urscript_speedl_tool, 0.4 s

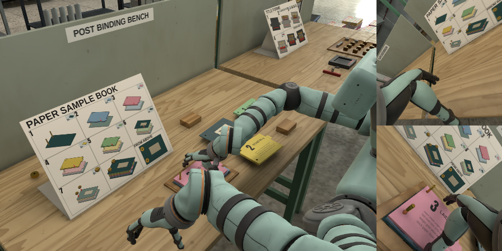R 47 685 755, 4 100 2, -75 2 66, 81, tips 13 -26 94, 18 105 94, 4 106 95. L -60 567 420, 0 100 0, 98 0 -21, 81, tips 13 10 103, 18 -89 104, 3 -90 105. Base. Camera 711, 1 55 84, 100 -1 0

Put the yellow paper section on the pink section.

speedl(in_tool([-0.105, -0.031, -0.099, 0.00, -0.02, 0.03]), a=5) # right
rq_move(0) # right
set_thumb([0.000, -0.007, -0.007]) # right
set_index([0.000, 0.007, -0.007]) # right
set_middle([0.000, 0.006, -0.006]) # right
speedl(in_tool([0.000, 0.000, 0.000, 0.00, 0.00, 0.00]), a=5) # left
rq_move(0) # left
set_thumb([0.000, 0.000, 0.000]) # left
set_index([0.000, 0.000, 0.000]) # left
set_middle([0.000, 0.000, 0.000]) # left
set_base([0.000, 0.000, 0.000])
